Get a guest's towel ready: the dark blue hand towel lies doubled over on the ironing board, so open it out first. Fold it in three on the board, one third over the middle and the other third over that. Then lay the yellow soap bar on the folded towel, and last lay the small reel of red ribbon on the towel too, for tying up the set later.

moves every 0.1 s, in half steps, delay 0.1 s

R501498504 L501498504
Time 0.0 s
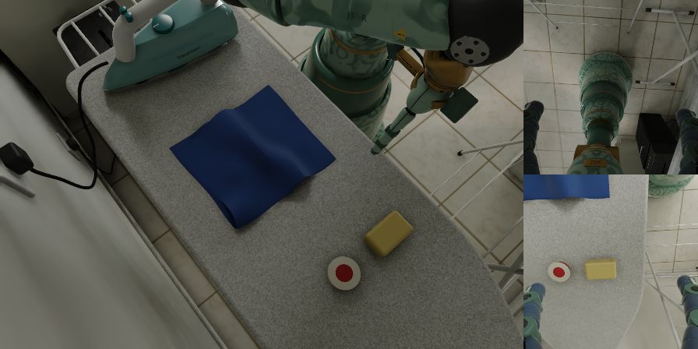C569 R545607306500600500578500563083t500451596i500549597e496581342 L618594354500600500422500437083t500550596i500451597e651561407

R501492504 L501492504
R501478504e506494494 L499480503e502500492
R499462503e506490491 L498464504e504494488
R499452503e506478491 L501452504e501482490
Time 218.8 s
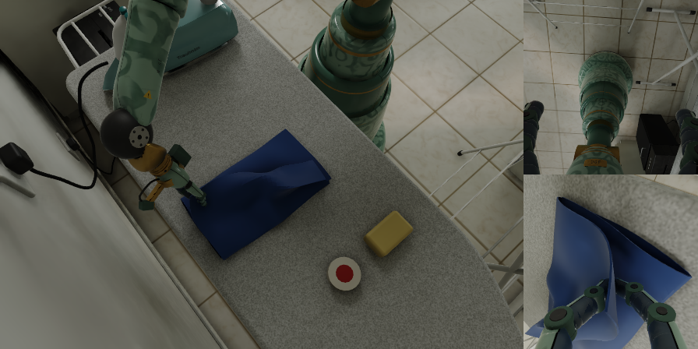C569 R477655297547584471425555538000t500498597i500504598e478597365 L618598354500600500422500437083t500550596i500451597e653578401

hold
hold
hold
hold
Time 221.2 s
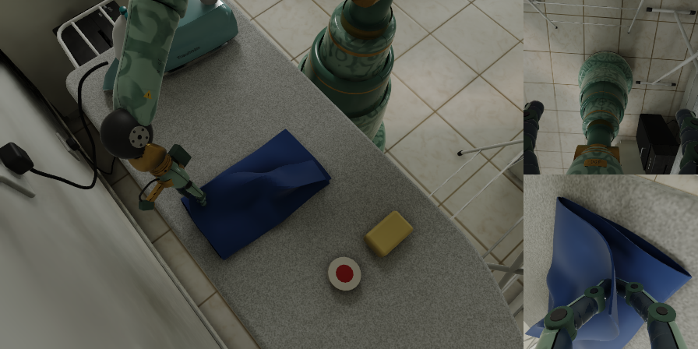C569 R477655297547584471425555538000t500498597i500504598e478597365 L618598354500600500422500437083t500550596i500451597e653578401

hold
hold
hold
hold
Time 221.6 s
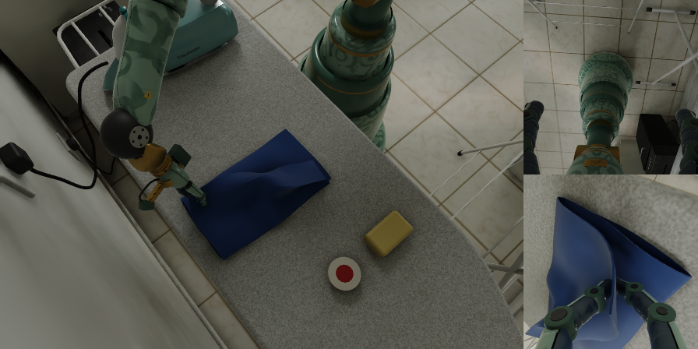C569 R477655297547584471425555538000t500498597i500504598e478597365 L618598354500600500422500437083t500550596i500451597e653578401

hold
hold
hold
hold
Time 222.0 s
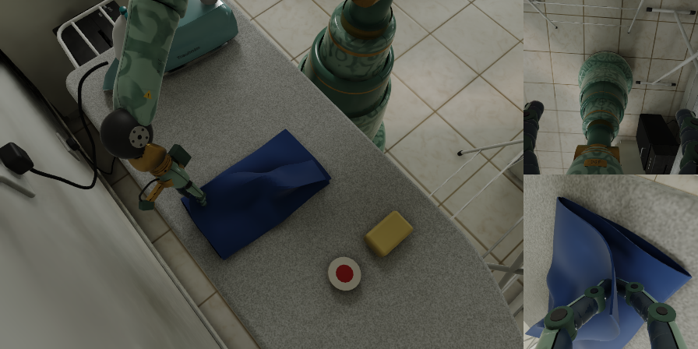C569 R477655297547584471425555538000t500498597i500504598e478597365 L618598354500600500422500437083t500550596i500451597e653578401

hold
hold
hold
hold
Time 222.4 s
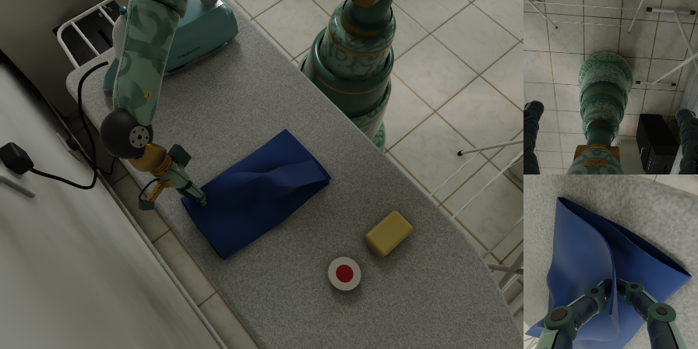C569 R477655297547584471425555538000t500498597i500504598e478597365 L618598354500600500422500437083t500550596i500451597e653578401

hold
hold
hold
hold
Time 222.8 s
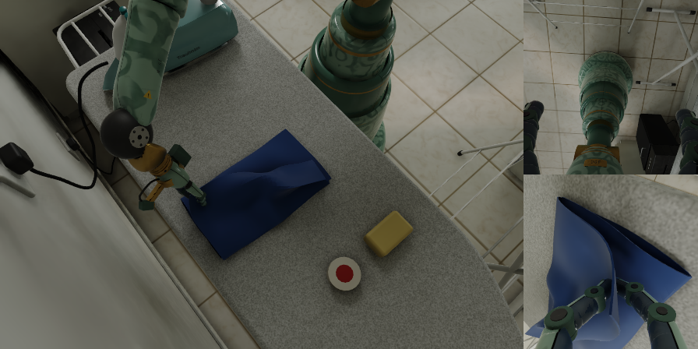C569 R477655297547584471425555538000t500498597i500504598e478597365 L618598354500600500422500437083t500550596i500451597e653578401

hold
hold
hold
hold
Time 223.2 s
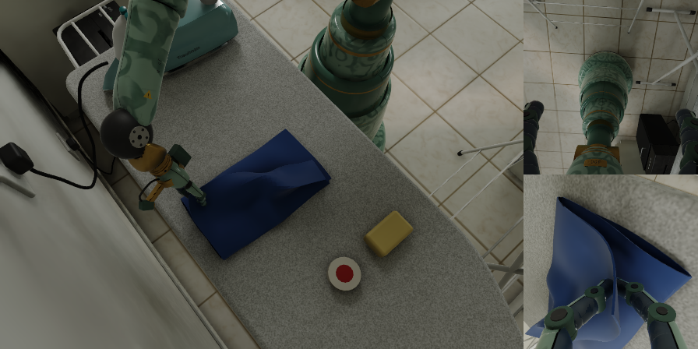C569 R477655297547584471425555538000t500498597i500504598e478597365 L618598354500600500422500437083t500550596i500451597e653578401

hold
hold
hold
hold
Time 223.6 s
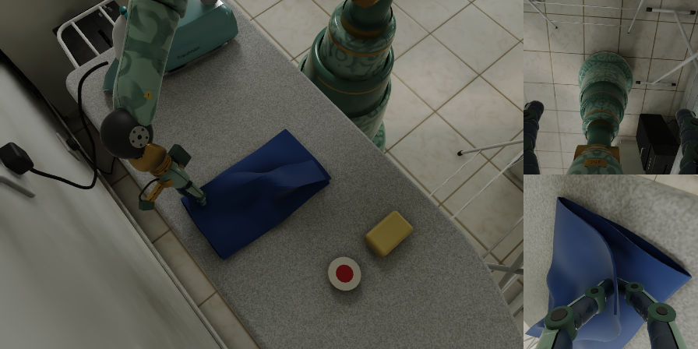C569 R477655297547584471425555538000t500498597i500504598e478597365 L618598354500600500422500437083t500550596i500451597e653578401

hold
hold
hold
hold
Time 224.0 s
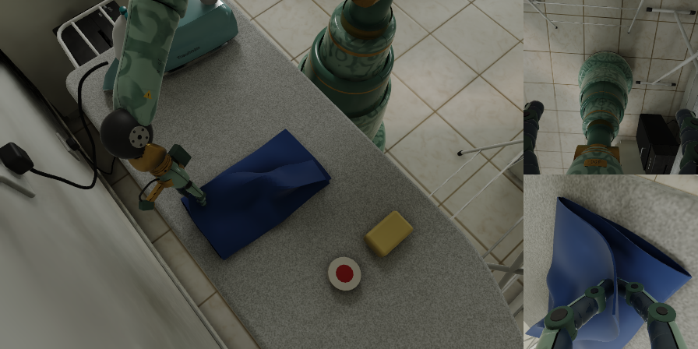C569 R477655297547584471425555538000t500498597i500504598e478597365 L618598354500600500422500437083t500550596i500451597e653578401

hold
hold
hold
hold
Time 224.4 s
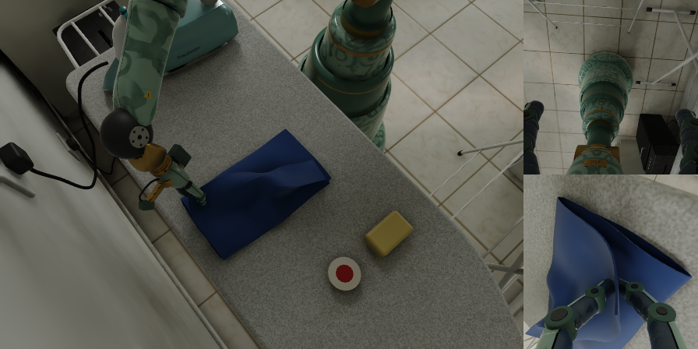C569 R477655297547584471425555538000t500498597i500504598e478597365 L618598354500600500422500437083t500550596i500451597e653578401

hold
hold
hold
hold
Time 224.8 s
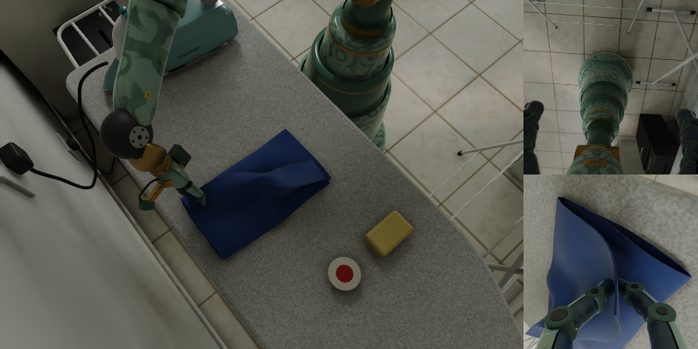C569 R477655297547584471425555538000t500498597i500504598e478597365 L618598354500600500422500437083t500550596i500451597e653578401

hold
hold
hold
hold
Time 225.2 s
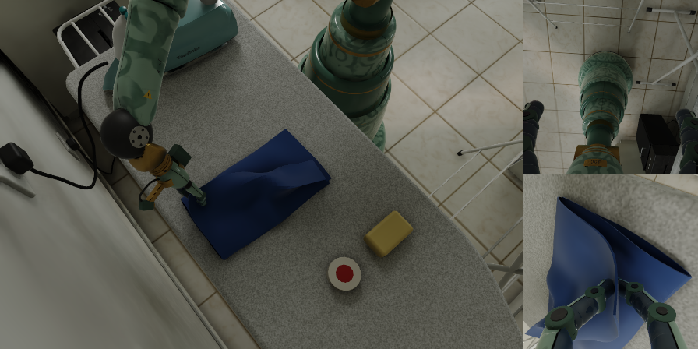C569 R477655297547584471425555538000t500498597i500504598e478597365 L618598354500600500422500437083t500550596i500451597e653578401

hold
hold
hold
hold
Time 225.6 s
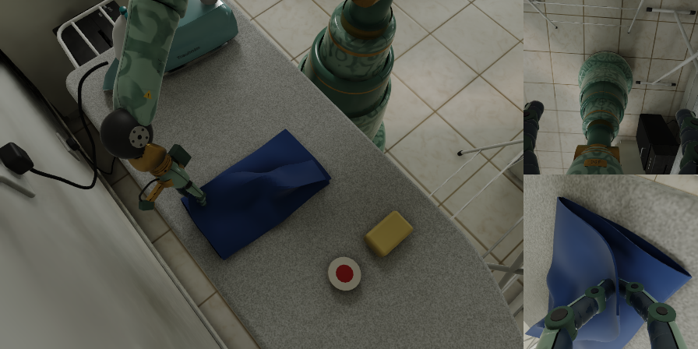C569 R477655297547584471425555538000t500498597i500504598e478597365 L618598354500600500422500437083t500550596i500451597e653578401

hold
hold
hold
hold
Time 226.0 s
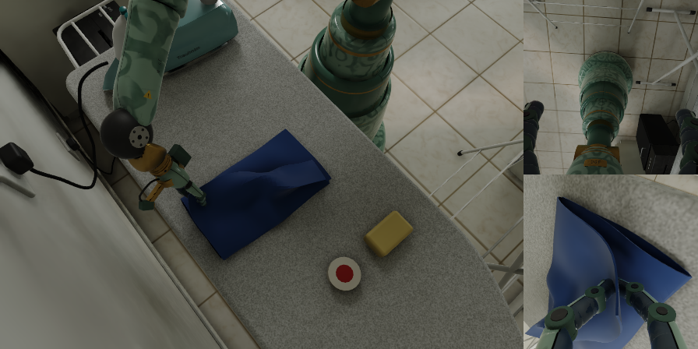C569 R477655297547584471425555538000t500498597i500504598e478597365 L618598354500600500422500437083t500550596i500451597e653578401

hold
hold
hold
hold
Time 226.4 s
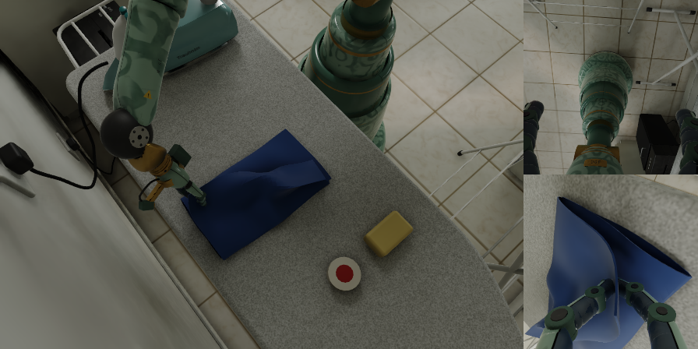C569 R477655297547584471425555538000t500498597i500504598e478597365 L618598354500600500422500437083t500550596i500451597e653578401

hold
hold
hold
hold
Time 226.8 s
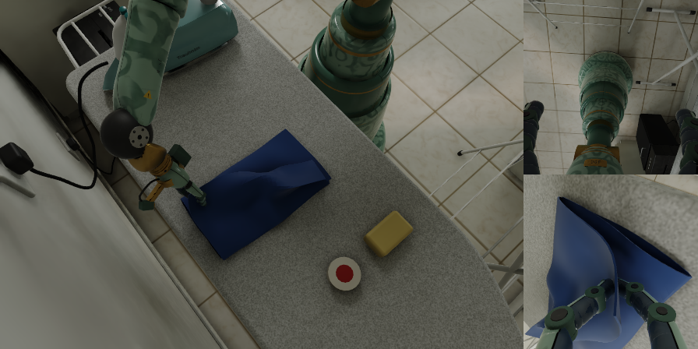C569 R477655297547584471425555538000t500498597i500504598e478597365 L618598354500600500422500437083t500550596i500451597e653578401

hold
hold
hold
hold
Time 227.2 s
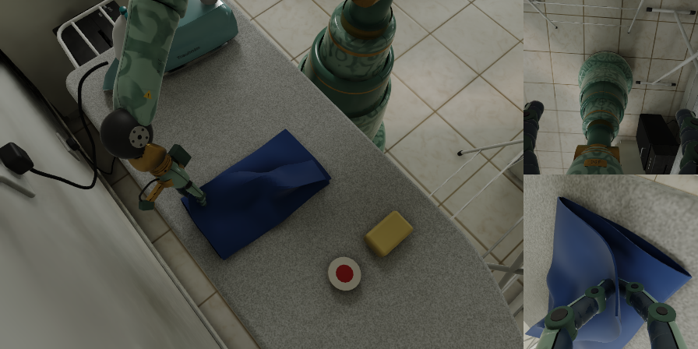C569 R477655297547584471425555538000t500498597i500504598e478597365 L618598354500600500422500437083t500550596i500451597e653578401

hold
hold
hold
hold
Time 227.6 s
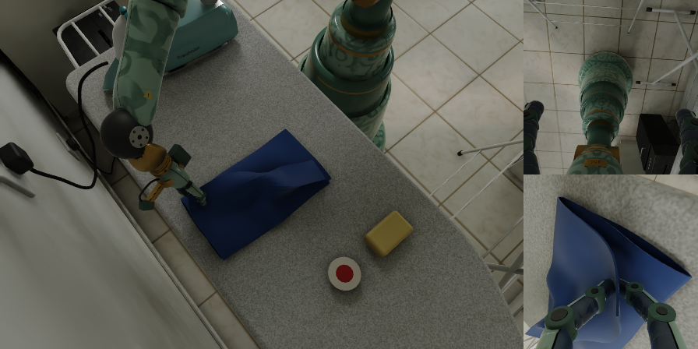C569 R477655297547584471425555538000t500498597i500504598e478597365 L618598354500600500422500437083t500550596i500451597e653578401

hold
hold
hold
hold
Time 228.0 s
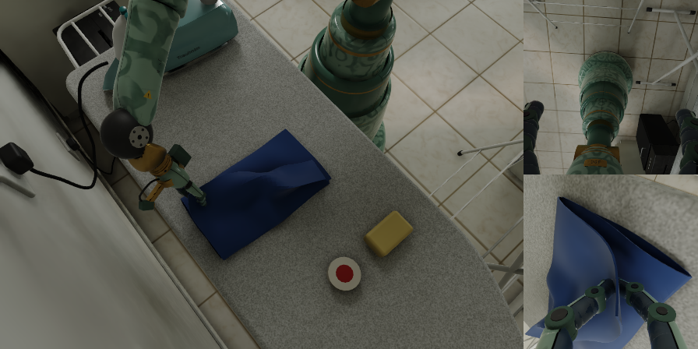C569 R477655297547584471425555538000t500498597i500504598e478597365 L618598354500600500422500437083t500550596i500451597e653578401

hold
hold
hold
hold
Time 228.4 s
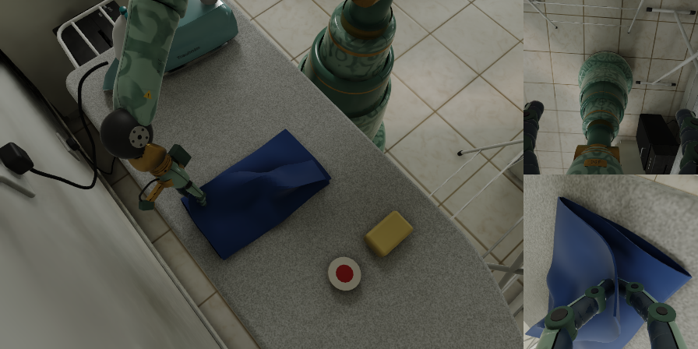C569 R477655297547584471425555538000t500498597i500504598e478597365 L618598354500600500422500437083t500550596i500451597e653578401

hold
hold
hold
Rt500513491i500478485
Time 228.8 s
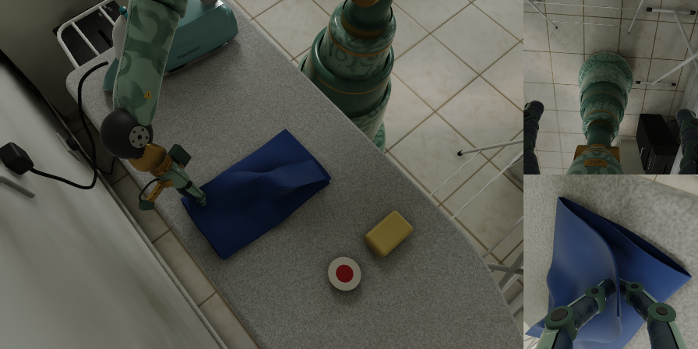C569 R477655297547584471425555538000t500498597i500504598e478597365 L618598354500600500422500437083t500550596i500451597e653578401

Rt500501497i500493494
Rt500489499i500507498
Rt500488500i500510499
Rt500488500i500510499
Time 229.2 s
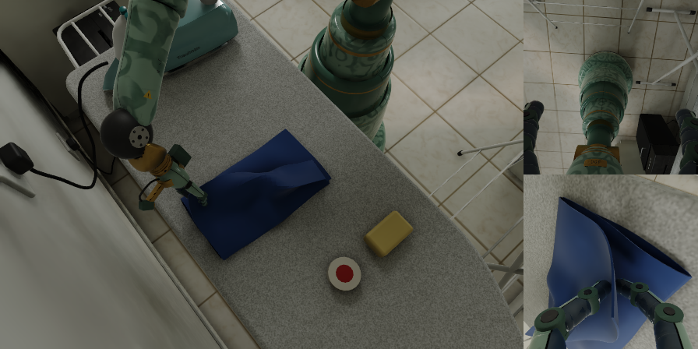C569 R477655297547584471425555538007t500490596i500508596e478597365 L618598354500600500422500437083t500550596i500451597e653578401

Rt500494500i500507500
Rt500499500i500502500
hold
hold
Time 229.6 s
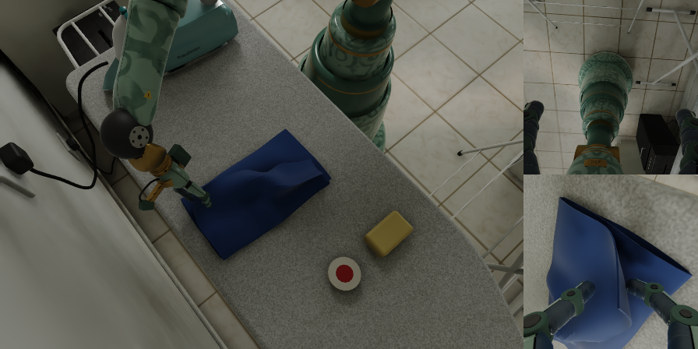C569 R477655297546584471425555538019t500485596i500515597e478597365 L618598354500600500422500437083t500550596i500451597e653578401

hold
hold
R487492513
R472488523
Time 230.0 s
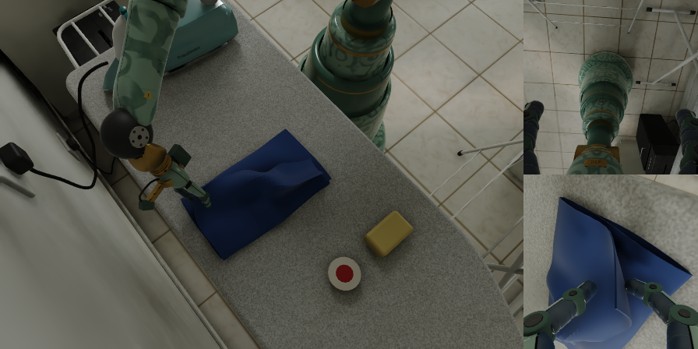C569 R476655297546584471425555538018t500485596i500514597e478597366 L618598354500600500422500437083t500550596i500451597e653578401

R465488527
R466490525
R481492515
R496496508
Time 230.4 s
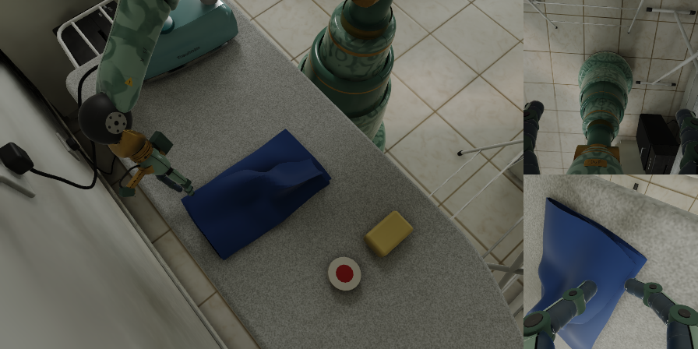C569 R469653301547584471425555538018t500485596i500514597e477597368 L618598354500600500422500437083t500550596i500451597e653578401

hold
hold
hold
R508472509503510505500t500494500i500506500
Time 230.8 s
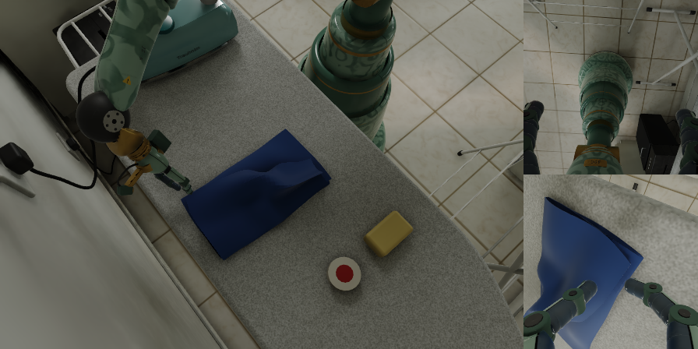C569 R469653302547584471425555538018t500485596i500514597e477597368 L618598354500600500422500437083t500550596i500451597e653578401

R519446514508520512500t500489500i500511500
R534438516511524517500e491446542
R548444514512526518500
R561458510513522520500
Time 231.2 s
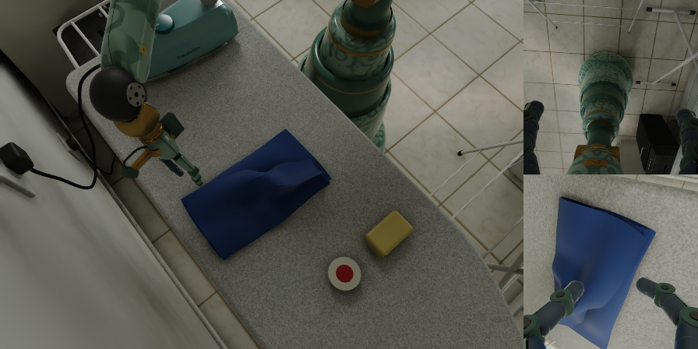C569 R476642304531590471427543554038t500475596i500524597e475585377 L618598354500600500422500437083t500550596i500451597e653578401

R568472506517520522500
R572482503517520522500
R574486504517520522500
R574488504517520522500
